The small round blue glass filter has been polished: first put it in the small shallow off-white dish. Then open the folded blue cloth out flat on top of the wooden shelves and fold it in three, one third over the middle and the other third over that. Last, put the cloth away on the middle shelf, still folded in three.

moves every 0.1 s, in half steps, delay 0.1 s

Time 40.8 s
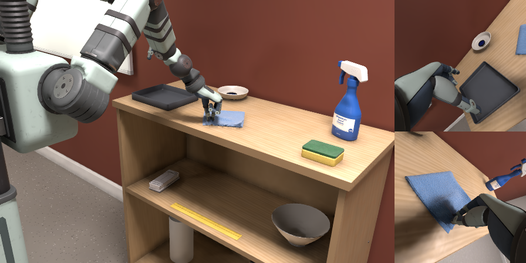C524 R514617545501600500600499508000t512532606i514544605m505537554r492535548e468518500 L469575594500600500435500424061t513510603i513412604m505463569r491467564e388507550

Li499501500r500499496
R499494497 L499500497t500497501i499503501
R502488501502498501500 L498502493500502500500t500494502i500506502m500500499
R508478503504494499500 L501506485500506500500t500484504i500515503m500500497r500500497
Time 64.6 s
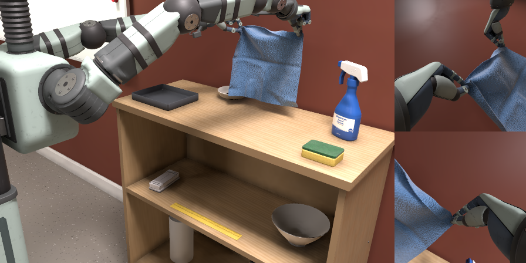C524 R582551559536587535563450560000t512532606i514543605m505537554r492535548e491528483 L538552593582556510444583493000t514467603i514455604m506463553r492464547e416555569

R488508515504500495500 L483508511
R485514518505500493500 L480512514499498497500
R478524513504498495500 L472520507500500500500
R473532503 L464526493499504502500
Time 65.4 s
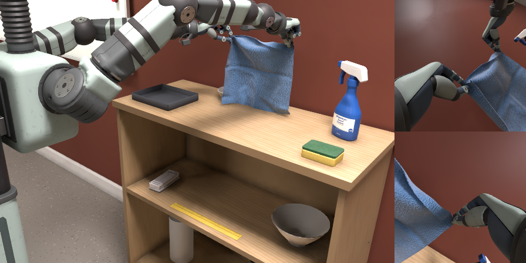C524 R575561560538585537561447559000t512532606i514543605m505537554r492535548e489523479 L529561592580560505440580496000t514467603i514455604m506463553r492464547e405554582

R472562466490496511500 L470560470500528523500e492508510
R474558467490496511500 L474558471501530522500
R474552467490496511500 L475552474503530522500
R472546466488496510500 L475548474505532521500
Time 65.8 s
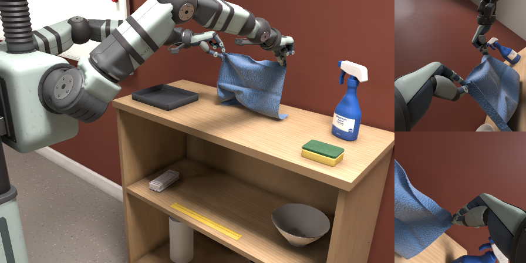C524 R569575553531590531563456564000t512532606i514543605m505537554r492535548e489521474 L523574585569572491429570509000t514467603i514455604m506463553r492464547e401554586

R471544464488496510500 L475544470507532522500
R471544464488496510500 L473544469507532522500i501506498
R471544464490496509500 L474540467510532521500
R470542466490496509500 L474542467510532521500
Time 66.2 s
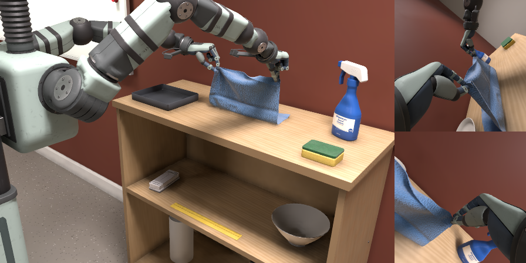C524 R564585546523594524564466569000t512532606i514543605m505537554r492535548e489520470 L518584579554582481423557529000t514468603i514455604m506463553r492464547e403555584

R471542464488496510500 L474542467510532521500i501506498
R470540466488494510500 L472542466510532519500
R472540466490494509500e508506484 L472540466513532517500t500493498
R472538466490496509500e508506484 L472538466515532516500
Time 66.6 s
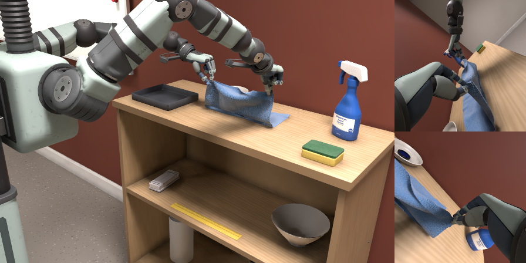C524 R558594538516597517564477573000t512532606i514543605m505537554r492535548e489520467 L512594572536590477425543550000t514468603i514456604m506463553r492464547e407556580

R472538466488496509500 L472536464515532516500i501507497
R472538466488496509500 L472536464515532516500
R471536468491496507500 L472534466514534514500
R473534469491496507500 L472532466514534514500
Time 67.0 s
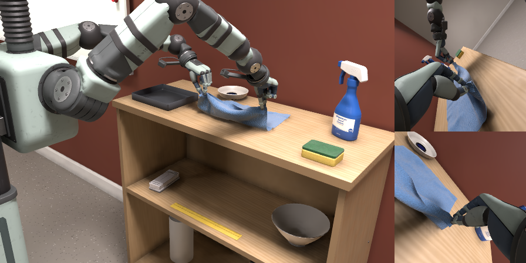C524 R552602531509599511563486577000t512532606i514543605m505537554r492535548e489520464 L507602565520596480435528571000t514468603i514456604m506463553r492464547e413557575

R475530470492496505500 L474530467515534512500
R474526471492496505500 L473528469514534509500
R474522473494496506500 L475524470514536507500
R475520474494496506500 L474522471513536505500
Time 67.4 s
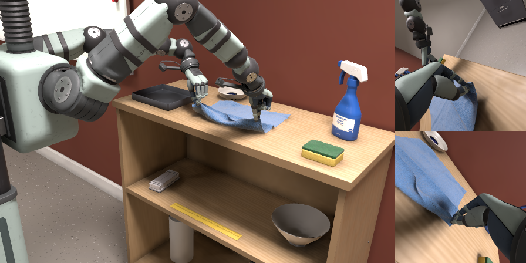C524 R547609524504600505561494579000t512532606i514543605m505537554r492535548e489520462 L502609559508599487453515587000t514468603i514456604m506463553r492464547e418560568

R478520473494496504500 L474520471513536505500
R478520473495498502500 L474520473511536504500
R478518477 L475518474511532504500
R481514482497500501500 L478514477510528502500
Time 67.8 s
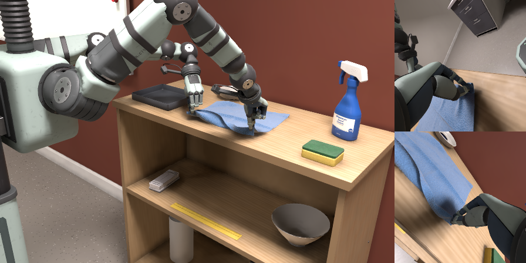C524 R543614519501600501559499581000t512532606i514543605m505537554r492535548e489520460 L498614554502600495477505597000t514468603i514456604m506463553r492464547e422564561

R486510486 L480508484506520500500
R489506490 L484504490502514501500
L489500496
L493500495500502500500
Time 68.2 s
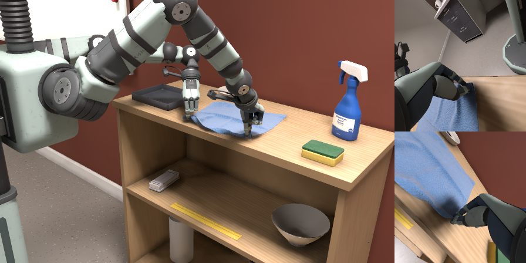C524 R540617515500600500559500581000t512532606i514543605m505537554r492535548e489519458 L495616551500600500492500600000t514468603i514456604m506463553r492464547e424565558

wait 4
R496498501
hold
hold
hold
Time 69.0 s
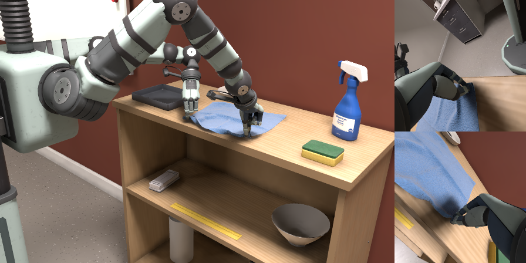C524 R540617515500600500559500581000t512532606i514543605m505537554r492535548e489519458 L495616550500600500493500600000t514468603i514456604m506463553r492464547e424565558

R501490504501500498500 L497490503501498496500
R505482510503500497500 L499482508501496492500
R510468521506502496500 L506468519500492487500
R516456527506502496500 L512456526501488481500
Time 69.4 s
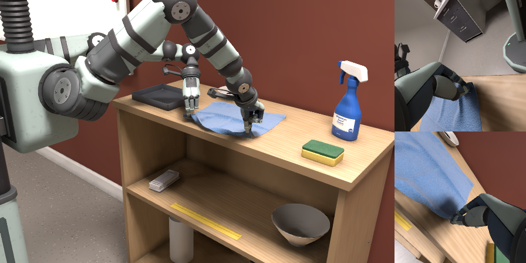C524 R541615517501600501559498581000t512532606i514543605m505537554r492535548e489519458 L496614551504600500491500600000t514468603i514456604m506463553r492464547e423563559

R522444533508504495500 L518446532501484475500
R526440539509504493500 L521442535502482471500
R528440540512504491500 L525442537505480470500
R529442536512504490500 L526444535507480469500
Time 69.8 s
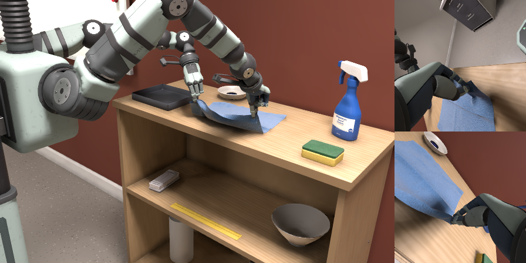C524 R546604525506600507561491579000t512532606i514543605m505537554r492535548e487517460 L501603558521598503480502598000t514468603i514456604m506463553r492464547e418554565

R530444534512504490500 L526448533507480469500
R530446534510506489500 L526450533508482467500
R529448536512506491500 L526452533508482467500
R531448537512504491500 L528450534508480467500
